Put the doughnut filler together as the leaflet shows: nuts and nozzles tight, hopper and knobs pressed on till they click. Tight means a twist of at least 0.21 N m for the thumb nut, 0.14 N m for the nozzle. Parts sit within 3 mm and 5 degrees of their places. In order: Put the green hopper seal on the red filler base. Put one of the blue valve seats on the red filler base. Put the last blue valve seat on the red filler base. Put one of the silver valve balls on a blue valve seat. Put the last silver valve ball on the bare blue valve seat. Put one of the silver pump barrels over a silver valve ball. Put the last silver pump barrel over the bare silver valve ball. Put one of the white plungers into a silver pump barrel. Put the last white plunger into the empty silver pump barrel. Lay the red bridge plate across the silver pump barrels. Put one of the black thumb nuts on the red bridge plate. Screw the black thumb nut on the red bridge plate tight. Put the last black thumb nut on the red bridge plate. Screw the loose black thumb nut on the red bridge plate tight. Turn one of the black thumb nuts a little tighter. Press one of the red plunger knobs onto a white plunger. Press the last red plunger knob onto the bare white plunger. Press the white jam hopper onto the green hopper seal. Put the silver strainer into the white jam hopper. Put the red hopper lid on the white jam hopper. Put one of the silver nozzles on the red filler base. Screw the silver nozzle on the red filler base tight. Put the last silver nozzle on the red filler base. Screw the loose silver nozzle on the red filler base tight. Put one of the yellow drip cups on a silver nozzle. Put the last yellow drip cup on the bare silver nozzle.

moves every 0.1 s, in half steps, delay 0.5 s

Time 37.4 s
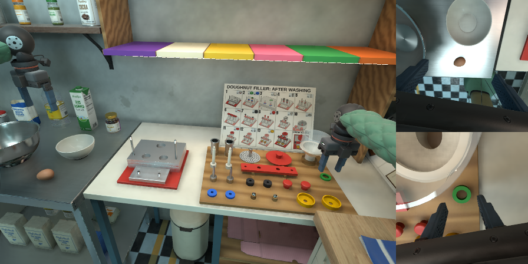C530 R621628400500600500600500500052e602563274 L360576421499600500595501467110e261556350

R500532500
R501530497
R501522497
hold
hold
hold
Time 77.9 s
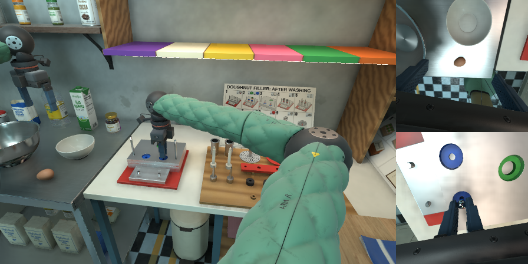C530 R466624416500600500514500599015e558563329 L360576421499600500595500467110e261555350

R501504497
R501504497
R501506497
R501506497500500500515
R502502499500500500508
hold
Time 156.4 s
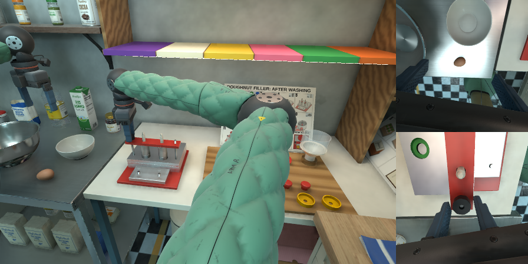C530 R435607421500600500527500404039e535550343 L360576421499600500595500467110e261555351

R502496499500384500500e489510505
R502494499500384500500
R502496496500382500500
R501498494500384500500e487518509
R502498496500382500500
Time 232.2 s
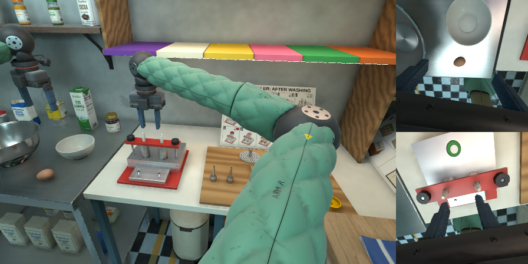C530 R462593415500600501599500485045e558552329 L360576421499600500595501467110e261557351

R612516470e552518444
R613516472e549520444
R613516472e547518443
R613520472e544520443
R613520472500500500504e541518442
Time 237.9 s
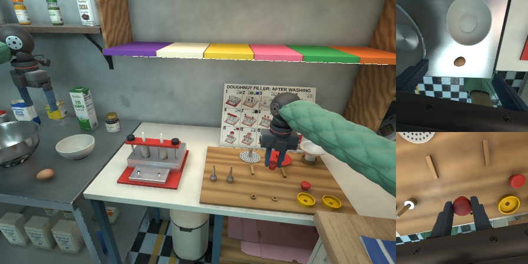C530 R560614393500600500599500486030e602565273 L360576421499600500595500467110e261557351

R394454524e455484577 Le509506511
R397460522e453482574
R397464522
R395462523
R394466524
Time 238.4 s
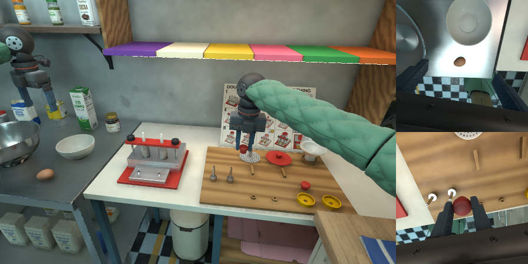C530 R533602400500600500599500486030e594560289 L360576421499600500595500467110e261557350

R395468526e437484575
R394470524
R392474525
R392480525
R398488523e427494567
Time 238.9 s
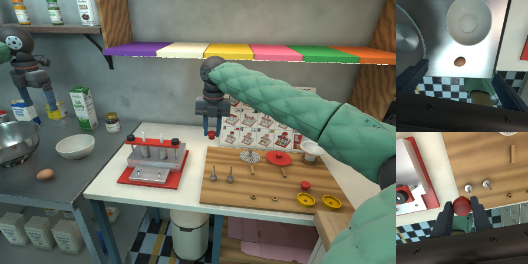C530 R506593407500600500599500486030e582555306 L360576421499600500595500467110e261557351

R403496520e430496560
R424508516
R443516511
R467522505
R486520500
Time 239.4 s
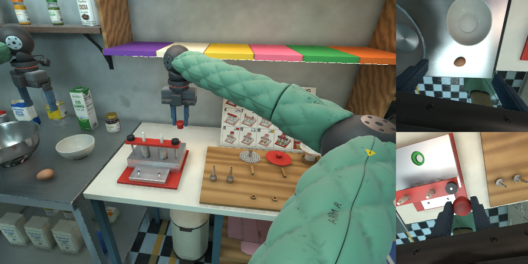C530 R478587414500600500599500486030e565551323 L360576421499600500595500467110e261557351

R496512498
hold
hold
hold
hold
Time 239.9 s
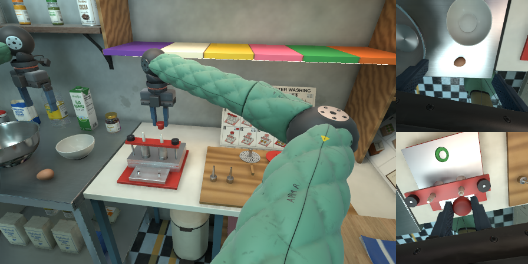C530 R465592417500600500599500486030e557552330 L360576421499600500595500467110e261557351

hold
R503496498
hold
R502496496
hold
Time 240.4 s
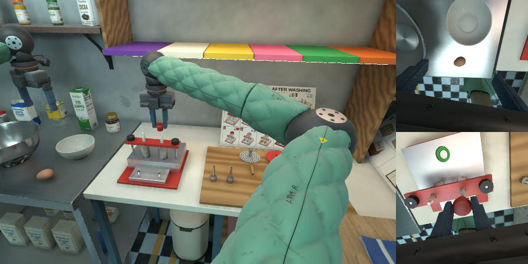C530 R465593417500600500599500486030e557553330 L360576421499600500595500467110e261557351

hold
R502502499
R502508499
R503512498
R502512496
R502510496
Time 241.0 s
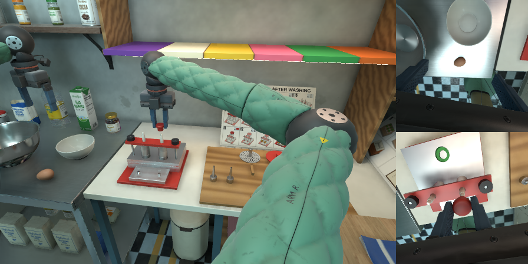C530 R465592417500600500599500486030e557553330 L360576421499600500595500467110e261557351

R501508497
R501506497
R501506497
hold
hold
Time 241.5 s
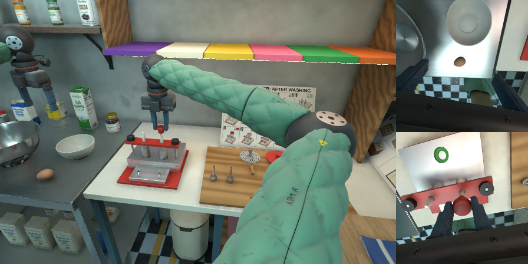C530 R465596417500600500599500486030e557554330 L360576421499600500595500467110e261557351

hold
R501498497
R501500497
R501504497
R501506497
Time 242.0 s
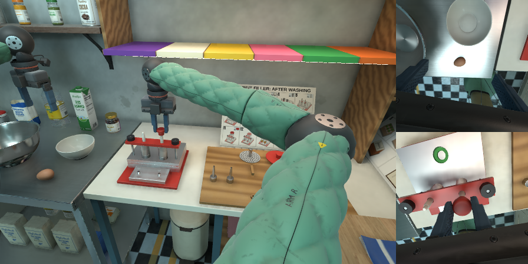C530 R465597417499600500599500486030e557555330 L360576421499600500595500467110e261557351

R501508497
R501508497
hold
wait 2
R501498497
hold
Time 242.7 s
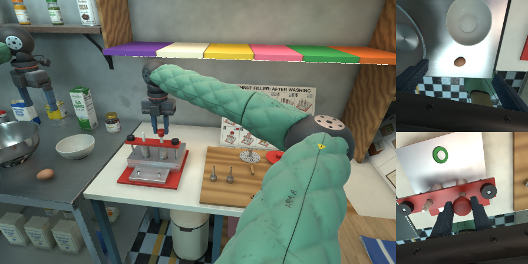C530 R465599417499600500599500486030e557557330 L360576421499600500595500467110e261557351

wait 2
R502496496
hold
R501496497
hold
R501496497500500500514
R502496496500500500512
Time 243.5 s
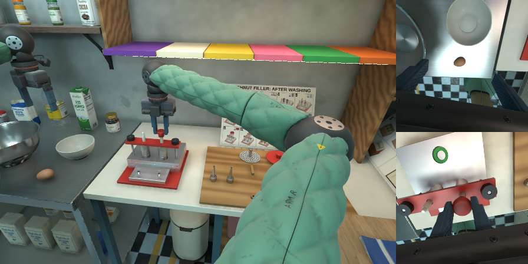C530 R465599417500600500599500486030e557557330 L360576421499600500595500467110e261557351

hold
hold
R501498497
hold
hold
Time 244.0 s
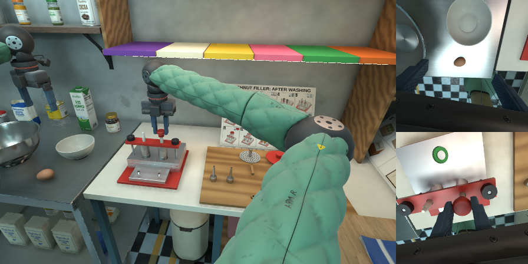C530 R465599417500600500599500486044e557557330 L360576421499600500595500467110e261557351

hold
R502488496
R503476498
R507460496
R513450494
R542450487
R571460480e533490474
R596478475e551496457
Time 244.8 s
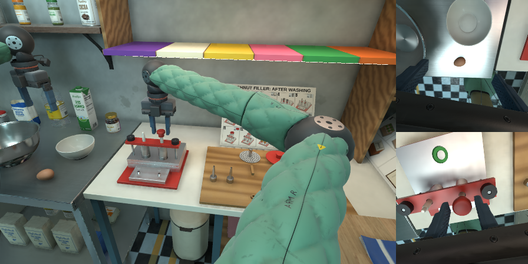C530 R465598417500600500599500486042e557556330 L360576421499600500595500467110e261557351

R606490472e555504452
R610502471e555514449
R612504470500500500504e554516448
R608510472e550516448
R611510473
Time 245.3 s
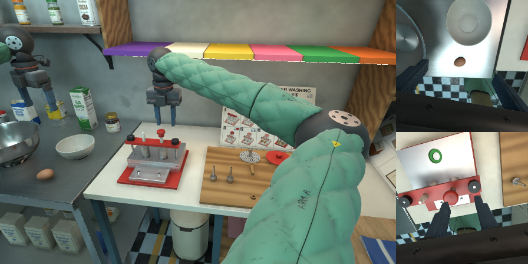C530 R475588415500600500599500486042e565551323 L360576421499600500595500467110e261557351

R611514473
R611516473
R610520471e540518445
R607522471e538514444
R610524471e534516447
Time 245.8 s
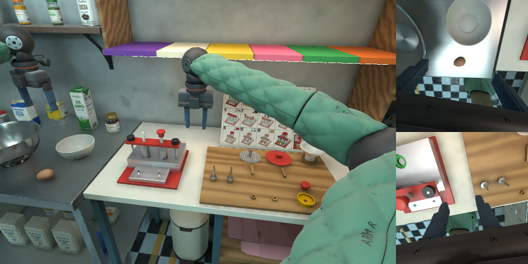C530 R503590408499600500599501486046e581554307 L360576421499600500595500467110e261557351

R612528470e531518449
R608528472
R608530472
R607532473
R604534473
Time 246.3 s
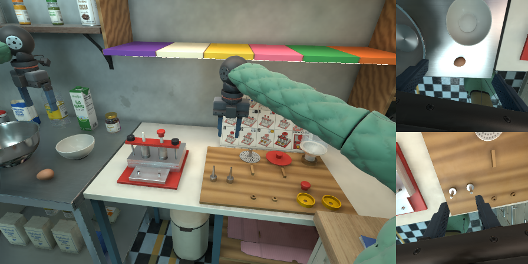C530 R531595402499600500599501486046e593558290 L360576421499600500595500467110e261557351

R604536473e517514460
R604538473
R601540472
R597544473
R590546477
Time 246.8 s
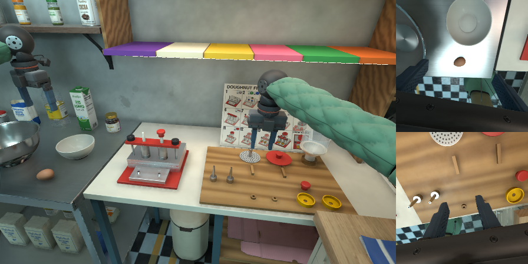C530 R559603395499600500599501486046e601563275 L360576421499600500595500467110e261557351

R578548480e505518485
R560546485e502512492
R538538489
R520530494
R509522496
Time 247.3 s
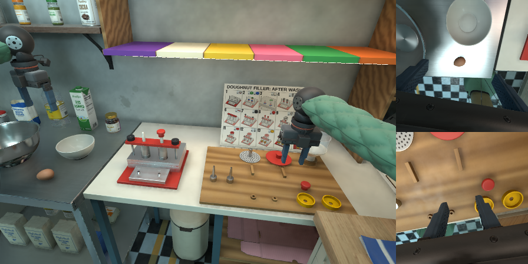C530 R584614389499600500599501486046e605567263 L360576421499600500595501467110e261557351

R502508499
hold
hold
R501498497
R501498497
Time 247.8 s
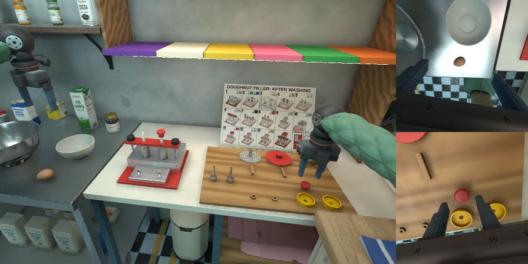C530 R596625387499600500599501486046e606569260 L360576421499600500595501467110e261556350

hold
hold
R497498499
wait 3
R497506495
R494516494
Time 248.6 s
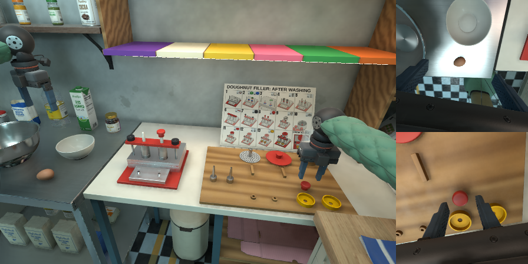C530 R596626387499600500599501486046e606570260 L360576421499600500595501467110e261556351

R493528493
R496534493
R498530497
R499520498
R499510498
hold
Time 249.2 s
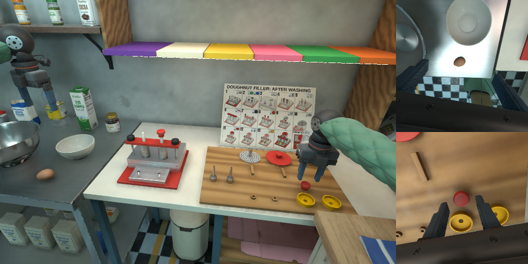C530 R595629386499600500599501486046e606571259 L360576421499600500595501467110e261556350

hold
R499498498499500498476
hold
hold
R501496497
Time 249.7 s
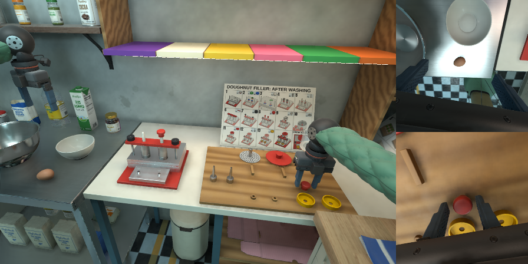C530 R595635386499600500599501486046e606573259 L360576421499600500595501467110e261556351

hold
hold
hold
hold
R499484498
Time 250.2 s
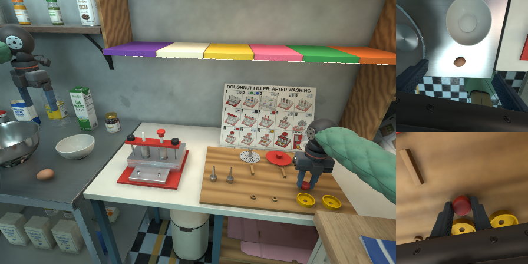C530 R595635386500600499599500486030e606573260 L360576421499600500595501467110e261556351

R494470499
R481452503
R459442507e493480526
R434436512
R412434519
R400438522
R395444523e479484559
R391448523e477482563
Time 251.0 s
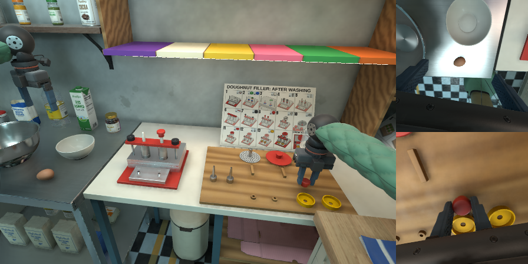C530 R592629387500600500599500486030e606570261 L361576421499600500595501467110e261557350

R391454523e473486565
R388456523e469490570
R391458523e468490568
R390460522e463490575
R390462522e459490577
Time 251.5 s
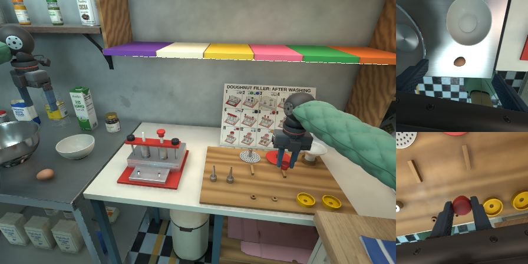C530 R569614392500600500599499486030e603565271 L360576421499600500595501467110e261557351

R391464523e457492576
R391464523e454488576
R388468523e449488576
R390466522e447488575
R393470522e444492575
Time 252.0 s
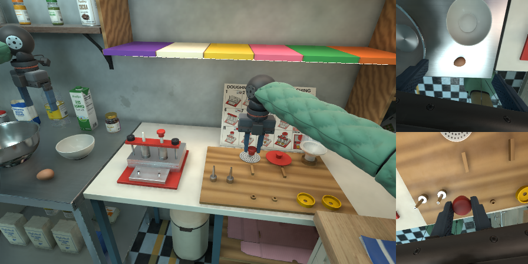C530 R540603398500600499599499486030e595561287 L360576421499600500595500467110e261557351

R388468523e439486575
R390474522
R387474521
R388476523
R384478523e421488573
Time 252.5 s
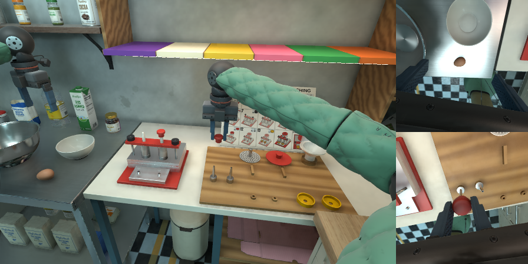C530 R512595405500600499599500486030e583556304 L360576421499600500595500467110e261557351

R388482523e419490570
R389484520e417492566
R393492520e418498561
R399498521e417504559
R418508518e427512550
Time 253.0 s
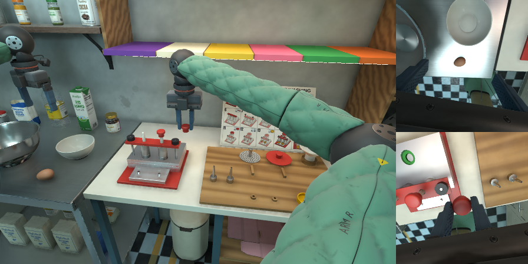C530 R482589411500600499599499486030e566552322 L360576421499600500595500467110e261557351

R438516512e443516537
R464524504e463520524
R481520500e475518516
R496510498e487512509
hold
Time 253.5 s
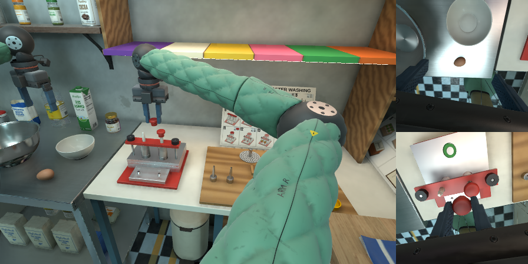C530 R455588418500600499599499486030e548550336 L360576421499600500595500467110e261556351

R501496497
hold
hold
R501502497
R501508497
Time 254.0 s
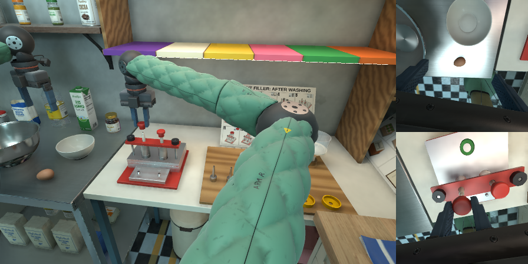C530 R448593419500600499599500486030e544552338 L360576421499600500595501467110e261557351

R499512498
R499510498
R501510497
R502508496
R502506496
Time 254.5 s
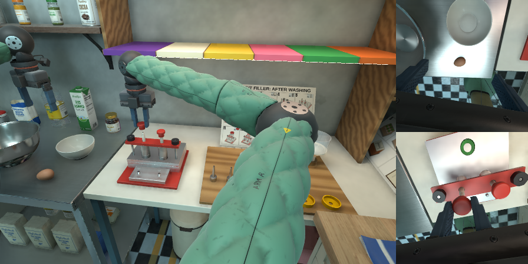C530 R447594419500600499599500486030e544553338 L360576421499600500595500467110e261557351

R501506497
hold
hold
hold
hold
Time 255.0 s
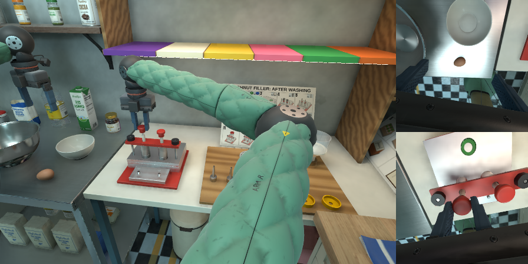C530 R447597419500600499599500486030e544555338 L360576421499600500595500467110e261557351

hold
R502496496
hold
R502496496
R502496496
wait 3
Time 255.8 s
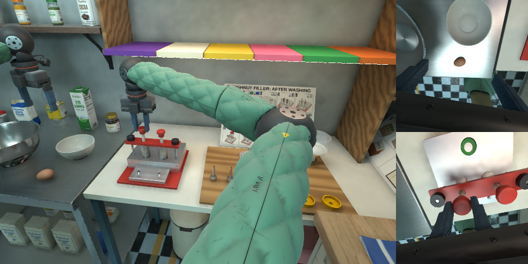C530 R447598419500600499599500486030e544555338 L360576421499600500595500467110e261557351

R503500498
R503502498
R502506496
R501506497
R501508497
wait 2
R502498496
hold
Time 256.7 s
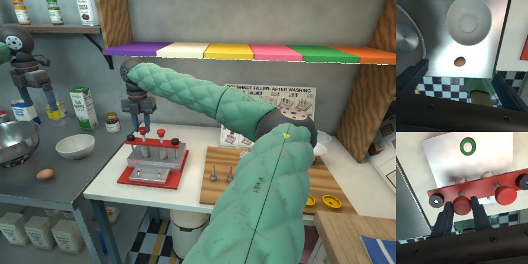C530 R447599419500600499599500486030e544556338 L360576421499600500595500467110e261557351

hold
hold
R502496496500500500500
hold
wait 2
R501496497500500500515
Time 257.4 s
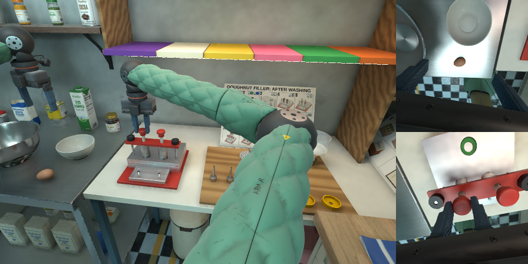C530 R447599419500600500599500486030e545557338 L360576421499600500595500467110e261557351

R501496497500500500512
hold
hold
hold
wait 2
R501488497
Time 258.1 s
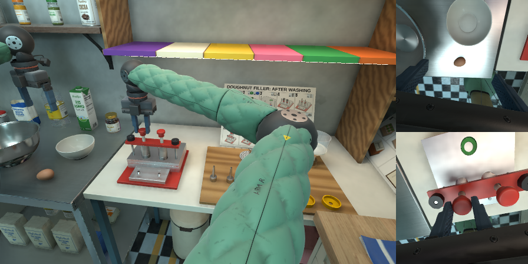C530 R447599419499600500599501486043e545557338 L360576421499600500595500467110e261557351

R505476497
R518460495
R536450493
R567450490
R591460486500500500508e545490470
R607468485e554492462
